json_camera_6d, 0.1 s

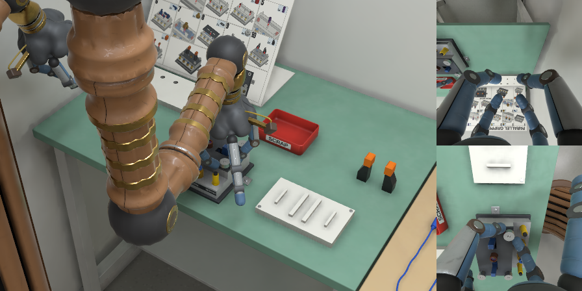R 17 34 1513, 0 76 65, -98 13 -16, 27, tips 0 -23 179, 142 0 161, 0 23 179, -142 0 161. L -336 -181 1542, 26 41 87, -94 33 12, 50, tips 0 35 179, 35 0 179, 0 -35 179, -34 0 179. Base. Camera 1102, 0 -75 -66
{"right": {"position": [0.017, 0.034, 1.513], "rotation": [0.208, 0.641, -0.739, -0.978, 0.134, -0.160], "gripper": 0.027, "thumb": [0.000, -0.023, 0.179], "index": [0.142, 0.000, 0.161], "middle": [0.000, 0.023, 0.179], "ring": [-0.142, 0.000, 0.161]}, "left": {"position": [-0.336, -0.181, 1.542], "rotation": [0.236, 0.851, -0.470, -0.937, 0.328, 0.122], "gripper": 0.050, "thumb": [0.000, 0.035, 0.179], "index": [0.035, 0.000, 0.179], "middle": [0.000, -0.035, 0.179], "ring": [-0.034, 0.000, 0.179]}, "base": [0.000, 0.000, 0.000]}

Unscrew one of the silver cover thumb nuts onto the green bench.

{"right": {"position": [0.017, 0.034, 1.513], "rotation": [0.206, 0.641, -0.739, -0.979, 0.132, -0.158], "gripper": 0.027, "thumb": [0.000, -0.023, 0.179], "index": [0.146, 0.000, 0.158], "middle": [0.000, 0.023, 0.179], "ring": [-0.146, 0.000, 0.158]}, "left": {"position": [-0.336, -0.181, 1.542], "rotation": [0.236, 0.851, -0.469, -0.937, 0.327, 0.122], "gripper": 0.049, "thumb": [0.000, 0.034, 0.178], "index": [0.035, 0.000, 0.178], "middle": [0.000, -0.034, 0.178], "ring": [-0.034, 0.000, 0.178]}, "base": [0.000, 0.000, 0.000]}
